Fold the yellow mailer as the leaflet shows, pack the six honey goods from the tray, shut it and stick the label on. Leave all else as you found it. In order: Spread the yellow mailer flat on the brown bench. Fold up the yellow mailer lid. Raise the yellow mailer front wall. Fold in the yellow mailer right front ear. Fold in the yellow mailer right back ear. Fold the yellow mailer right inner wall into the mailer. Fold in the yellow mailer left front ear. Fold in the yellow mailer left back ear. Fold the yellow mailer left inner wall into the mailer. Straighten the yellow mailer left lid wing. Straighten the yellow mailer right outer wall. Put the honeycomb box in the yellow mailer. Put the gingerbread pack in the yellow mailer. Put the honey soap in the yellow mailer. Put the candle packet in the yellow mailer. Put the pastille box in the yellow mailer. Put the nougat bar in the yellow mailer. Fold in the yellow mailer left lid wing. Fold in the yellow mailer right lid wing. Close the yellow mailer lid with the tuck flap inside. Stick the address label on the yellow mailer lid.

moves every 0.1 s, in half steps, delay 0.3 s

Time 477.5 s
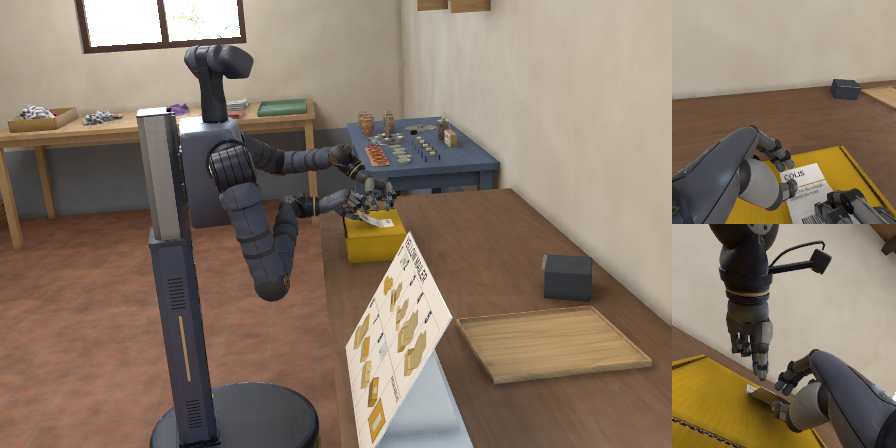C518 R511656756578563507563422497012t515533624i523560625m507561625r490540566l479539560e446678679 L527655763506580441400503493012t515469624i523444625m506441625r490460566l479461559e443634847

R499500497 L501512489t500495500
L501506494t500493498i500504499m500504499r500500499
Lt500498500i501500500m501500500r499500500
Li500499500m500499500
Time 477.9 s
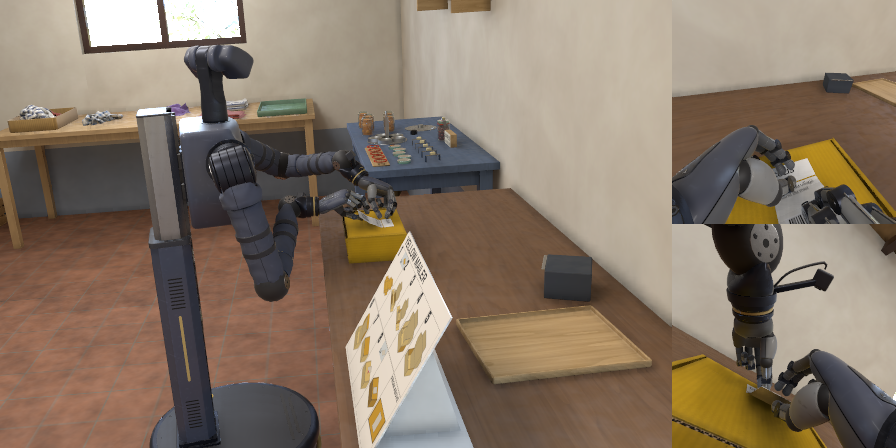C518 R510656756578563507563422497012t515533624i523560625m507561625r490540566l479539560e446678679 L527659760505580441400502495005t515464624i523444625m506444625r490460566l479461559e444636844

hold
hold
R500500500 L498504499r501500500
L499508497
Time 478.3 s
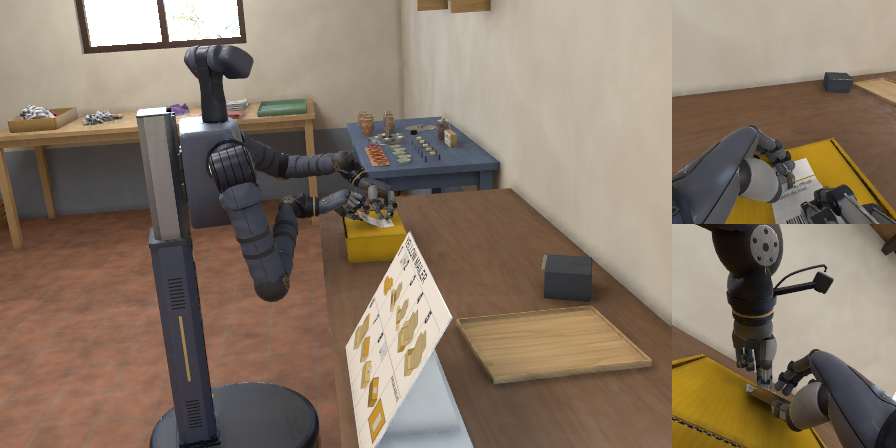C518 R510656755578563507563422497012t515533624i523560625m507561625r490540566l479539560e446678679 L527660759505580441400502495003t515462624i523444625m506444625r489460566l479461559e444637844

L500510500e500496500
L500508500
L500508500m500500501
L500510500
R497502501 L499510502
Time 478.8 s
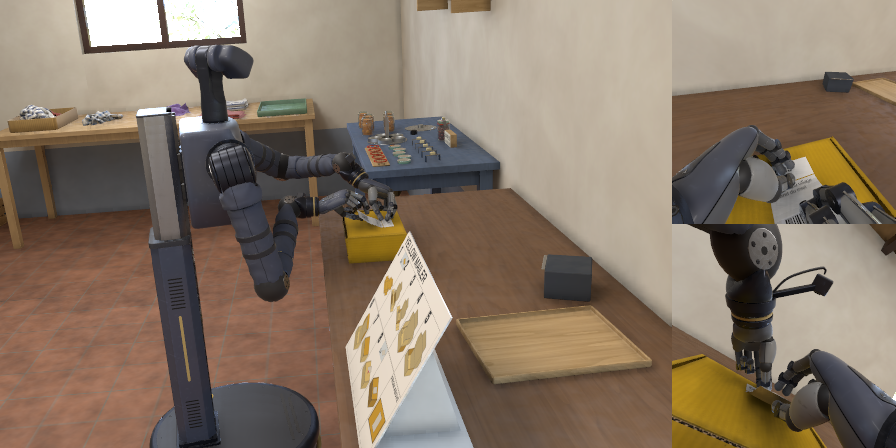C518 R510656755578563507563422497012t515533624i523560625m507561625r490540566l479539560e446678679 L527661759505580440400503495003t515462624i523444625m506444625r490460566l479461559e444636844

R495504502
R488504501 Lm500498502
R485504499
R480502499
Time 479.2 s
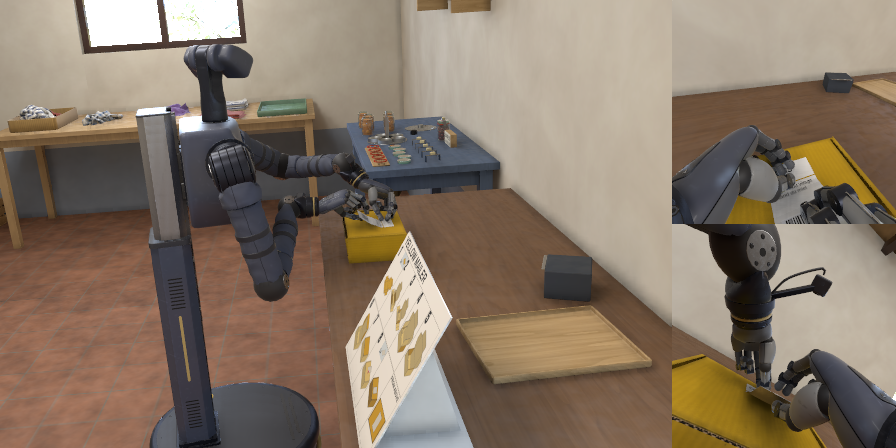C518 R510657755578563507563422497012t515533624i523560625m507561625r490540566l479539560e446678679 L527661759506580440400503495002t515462624i523444625m506445625r490460566l479461559e444636844

R480500499
R482500500
R485498499 Lm500498502
Lm500497502
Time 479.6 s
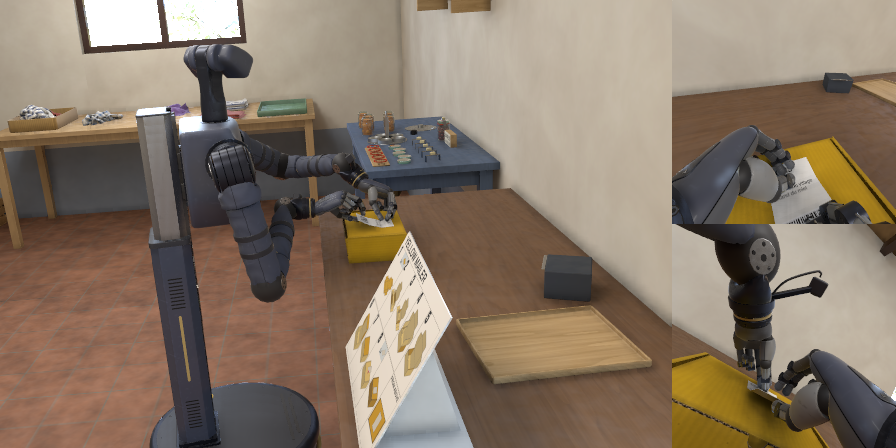C518 R506657755578563507563422497012t515533624i523560625m507561625r490540566l479539560e443679678 L527661759506580440400503495002t515462624i523444625m506445625r490460566l479461559e444636844

hold
L500510500
hold
hold
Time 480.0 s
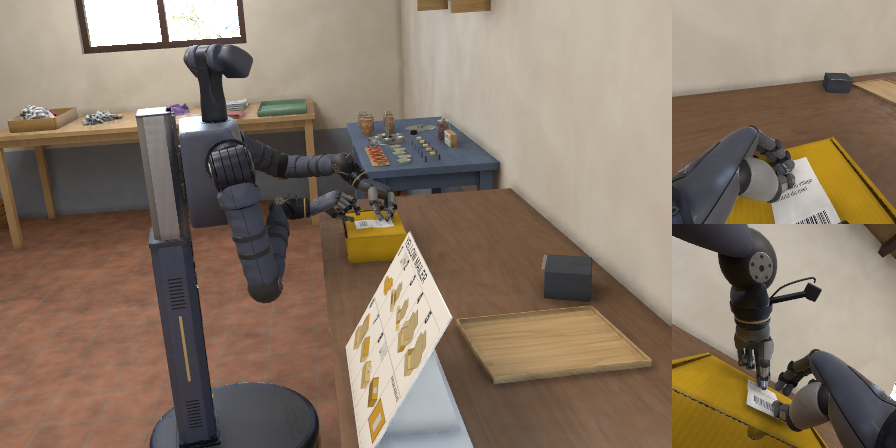C518 R503657755578563507563422497012t515533624i523560625m507561625r490540566l479539560e442679678 L527661759506580440400503495002t515462624i523444625m506445625r490460566l479461559e444636844

Lm500496502
R499492497t500491500i501509500m500509500 L500506500
R496476494t500482500i501518500m500517500 L498502499
R495466487500504500500t500475500i500525500m500524500e505500509 L493496497
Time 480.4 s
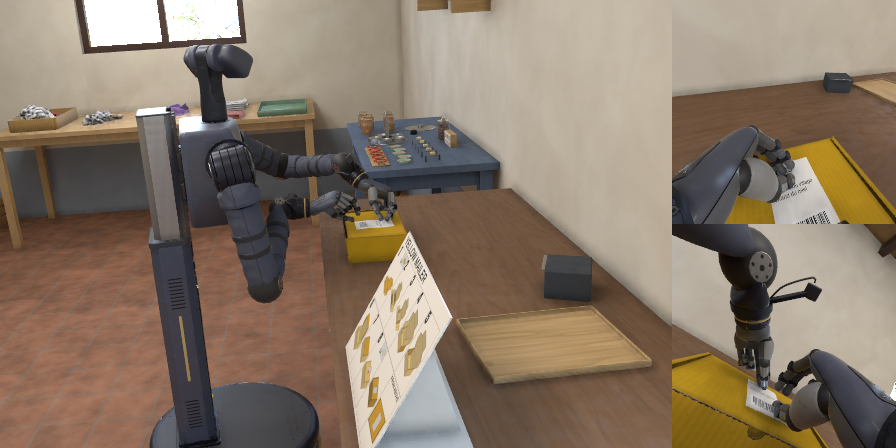C518 R504657755578563507563422497012t515533624i523560625m507561625r490540566l479539560e442679678 L527661759505580440400503495002t515462624i523444625m506445625r490460566l479461559e444636844

R493462477498508499500t500477500i500523500m500522500 L485490495m500496502
R494464466499514497500i500514500 L473490491m500499500
R495472455497520496500 L459494489m500502499
R496478445495524496500 L459502489
